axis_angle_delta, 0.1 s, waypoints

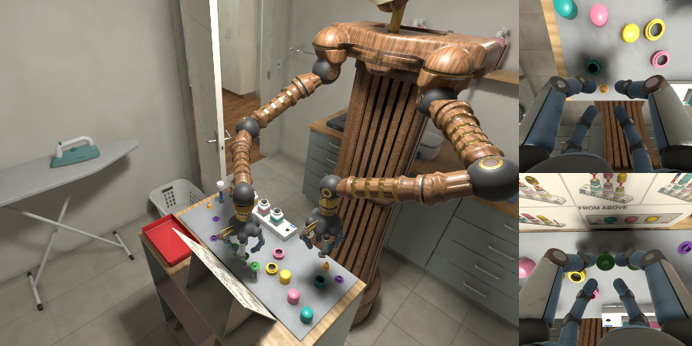R 732 -62 129, 0 0 -100, -72 -70 0, 49, tips 0 -35 179, 34 0 179, 0 35 179, -35 0 179. L 538 161 193, 0 0 -100, 71 -71 0, 50, tips 0 35 179, 35 0 179, 0 -35 179, -35 0 179. Base. Camera 1236 554 1058, -56 -60 -57, -74 67 2

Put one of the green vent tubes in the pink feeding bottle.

right position: 0.0 0.0 -0.6; rotation: -0.92 -0.14 -0.38 0.3; gripper: 4.9; thumb: 0.0 0.1 0.0; index: -0.1 -0.1 0.0; middle: 0.0 0.0 0.0; ring: 0.0 0.0 0.0
left position: 0.0 0.0 0.0; rotation: 0.38 0.27 -0.88 0.3; gripper: 5.0; thumb: 0.0 0.0 0.0; index: 0.0 0.0 0.0; middle: 0.0 0.0 0.0; ring: 0.0 0.0 0.0
base: 0.0 0.1 0.0
